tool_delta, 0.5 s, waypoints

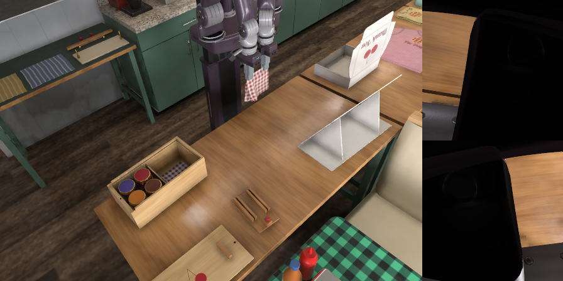R 83 807 1163, 0 100 0, 68 0 -74, 2. L 161 809 1235, 0 100 0, -68 0 74, 3. Base. Camera 1092, -7 71 70, 99 10 0

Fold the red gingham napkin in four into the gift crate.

R499500500500500500498 L500500500500500500497 B500435500
